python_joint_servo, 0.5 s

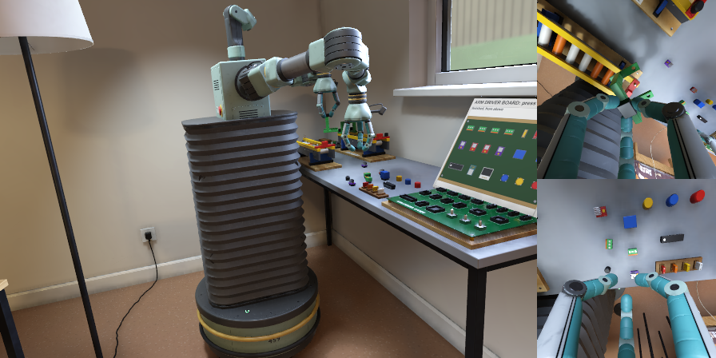R joints 115 66 -124 131 -116 89 -19, 360 -318 860, 0 0 -100, -59 -81 0, 30, tips 0 -23 147, 20 11 147, -20 12 146. L joints 91 11 -75 113 -129 129 33, 375 -16 956, 0 -1 -100, 91 -41 0, 21, tips 0 17 146, 18 -10 146, -17 -10 146. Torso joints 286. Base. Camera -253 -1479 1093, 23 94 -24, 96 -26 -10
right.servo_j([2.015, 1.149, -2.172, 2.283, -2.021, 1.558, -0.323])
right.gripper.move(0.030)
right.move_thumb(0.000, -0.023, 0.147)
right.move_index(0.020, 0.011, 0.147)
right.move_middle(-0.020, 0.012, 0.146)
left.servo_j([1.592, 0.190, -1.312, 1.976, -2.258, 2.249, 0.576])
left.gripper.move(0.021)
left.move_thumb(0.000, 0.017, 0.146)
left.move_index(0.018, -0.010, 0.146)
left.move_middle(-0.017, -0.010, 0.146)
torso.move(0.286)
base.move(0.000, 0.000, 0.000)

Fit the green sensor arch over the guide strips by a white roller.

right.servo_j([2.015, 1.150, -2.172, 2.283, -2.022, 1.558, -0.324])
right.move_index(0.020, 0.011, 0.146)
right.move_middle(-0.020, 0.011, 0.146)
left.servo_j([1.529, 0.430, -1.171, 2.175, -2.322, 2.451, 1.218])
left.gripper.move(0.007)
left.move_thumb(0.000, 0.006, 0.141)
left.move_index(0.003, -0.003, 0.139)
left.move_middle(-0.001, -0.001, 0.138)
